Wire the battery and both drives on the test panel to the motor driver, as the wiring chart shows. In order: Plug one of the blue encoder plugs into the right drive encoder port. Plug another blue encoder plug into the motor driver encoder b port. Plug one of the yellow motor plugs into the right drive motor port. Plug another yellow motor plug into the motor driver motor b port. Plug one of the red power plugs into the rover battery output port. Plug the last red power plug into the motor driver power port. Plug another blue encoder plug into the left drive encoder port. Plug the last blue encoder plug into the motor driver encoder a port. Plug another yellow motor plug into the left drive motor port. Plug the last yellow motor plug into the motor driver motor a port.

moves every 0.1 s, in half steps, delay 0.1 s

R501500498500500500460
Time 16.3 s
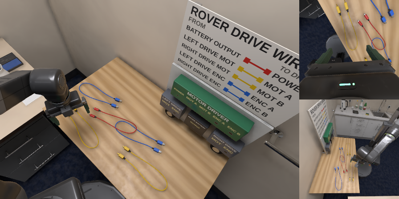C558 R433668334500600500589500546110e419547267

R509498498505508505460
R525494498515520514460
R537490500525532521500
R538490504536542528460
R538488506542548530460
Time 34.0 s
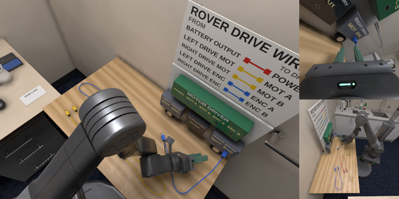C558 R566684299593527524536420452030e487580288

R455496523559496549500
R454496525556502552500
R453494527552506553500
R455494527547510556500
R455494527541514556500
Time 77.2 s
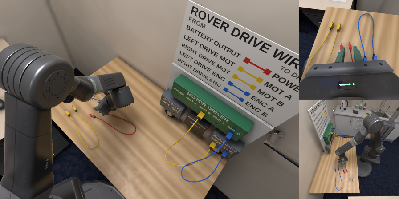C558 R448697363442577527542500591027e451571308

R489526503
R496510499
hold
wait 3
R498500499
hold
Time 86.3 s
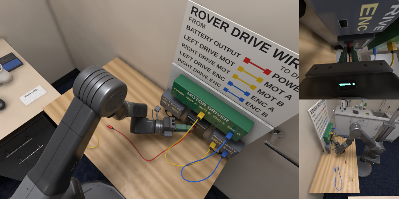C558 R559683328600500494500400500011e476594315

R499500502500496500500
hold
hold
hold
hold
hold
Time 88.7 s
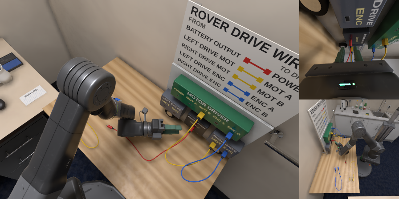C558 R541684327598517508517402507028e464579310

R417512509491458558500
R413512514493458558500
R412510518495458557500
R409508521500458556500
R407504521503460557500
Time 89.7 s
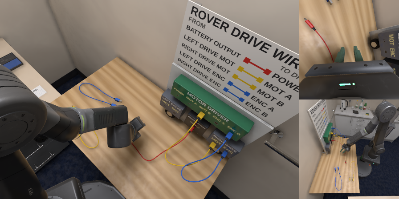C558 R496689334517583552576455547028e451555280

R411508514495446550500
R418514511493446550500
R427524511492452545500
R439540511490462537500
R456544509491476525500
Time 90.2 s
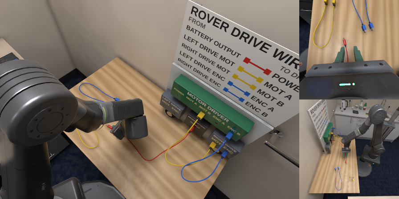C558 R471693338452579538555494583028e462566292

R478534506
R491520504
R496508501
hold
R500500500
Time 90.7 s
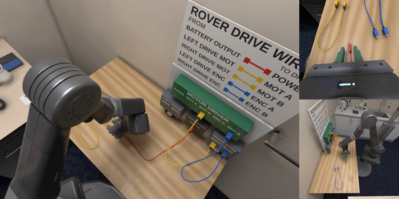C558 R467700339444577532550500587028e465570297

hold
hold
hold
R497512503500496500500
R494526507500494500500
R490534508500494500500
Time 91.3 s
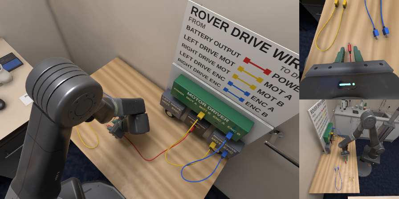C558 R466703340443577531547500588028e466573300

R488534507
R489526503
R493514502
hold
R498500499
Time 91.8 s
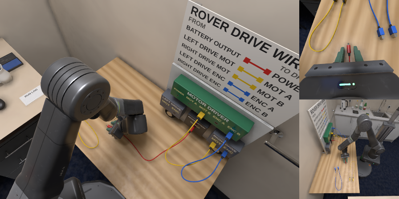C558 R464709341443577530546500589028e468576304

R499498498500500500472
R498500499
hold
hold
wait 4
R503488497
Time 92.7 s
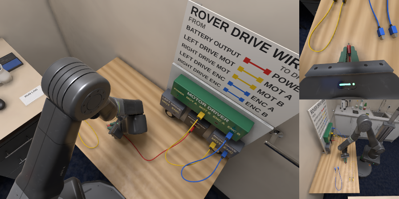C558 R464709341443577530546500589011e468577304

R508474494
R517452490499504502500
R528436487498512506500
R542426489498532516500
R552422493497552528500
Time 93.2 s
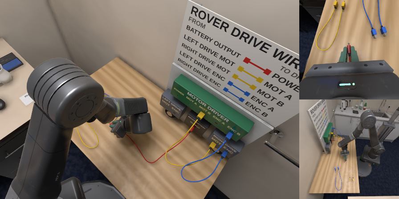C558 R469697339443575533553502585011e466571298

R560426493495560534500
R562432494495562534500
R566436495495564534500
R568436495496564532500
R570438494496564532500
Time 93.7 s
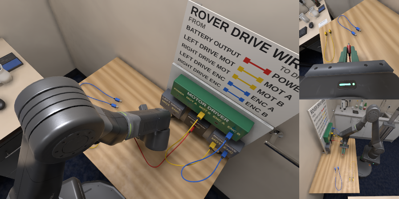C558 R487679338450560562586528542011e470564281

R572440494495564534500
R572440494495564534500
R572440494494564531500
R574442495494564531500
R575444497496564532500
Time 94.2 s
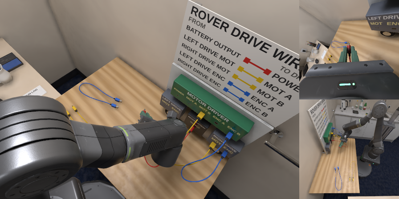C558 R507662337477553582582556487011e466558268

R579448505496562530500
R577454512495554528500
R566470524497534518500
R551484532498516508500
R534494528499506502500
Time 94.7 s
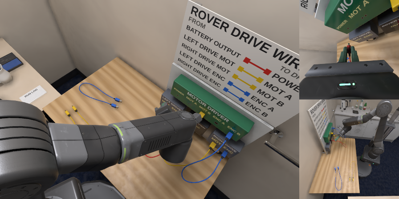C558 R527651340502554584553571454011e461555265

R516496519
R504498509
R499498502
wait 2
R498500501
hold
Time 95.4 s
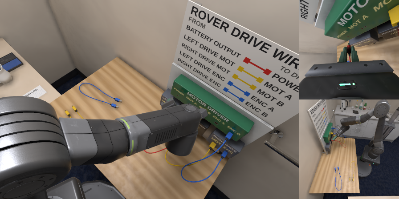C558 R531650343503554584552571453011e463556267

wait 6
R499498502
R503496503500502500500
R505494503501502498500
R507492504
R507494504
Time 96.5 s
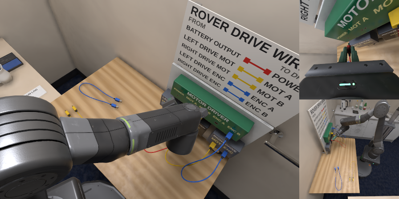C558 R532650344504554584552571452011e463556267

R507496504500502500500
R505496505
R504498507
R504500507
R506498508
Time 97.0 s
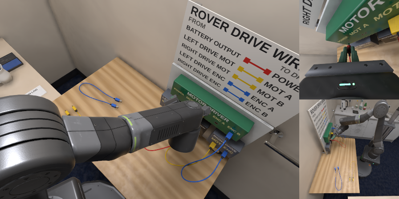C558 R534649346505554584552571452011e464557268

R506498508
R504500507
R506500510
R507500512
R510500515
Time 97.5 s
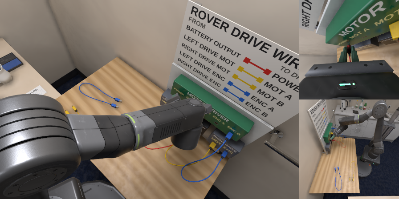C558 R536649347504554584552571452011e465558269

R512500516502502499500
R514500518
R512500518
R514498518
R517498523
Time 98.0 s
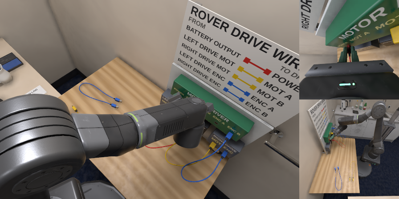C558 R537649348503554584552571453011e467559270

R501502504500500500500
R499500502503502497500
R499500502
hold
hold
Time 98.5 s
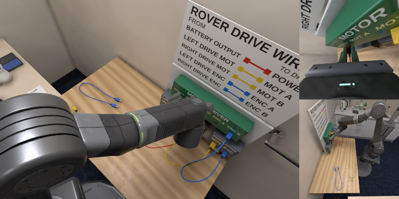C558 R537649349503553585552571453011e467559270

hold
R498498501501504498500
R496498499
hold
R497498497
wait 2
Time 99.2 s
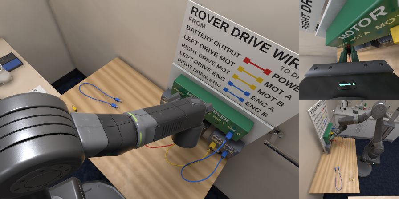C558 R537649349505553585552571452011e466558270

R497498497500500500517
hold
hold
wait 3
R497496495
R497490487
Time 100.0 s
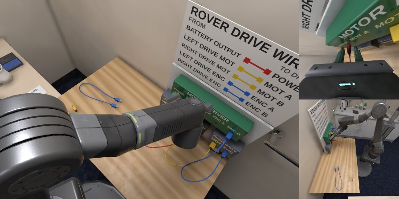C558 R537649348505553585552571452028e466558269

R490482468
R478478449
R461478430
R440484416
R422494411497500503500
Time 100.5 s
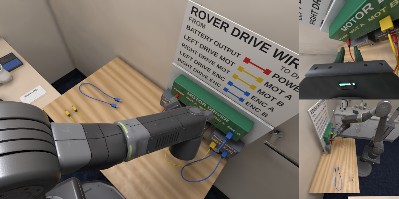C558 R532645337505553585552571452028e460554263

R408504418493502512500
R399520444480504528500
R391536481465504545500
R396548518454502550500
R411552547444502545500
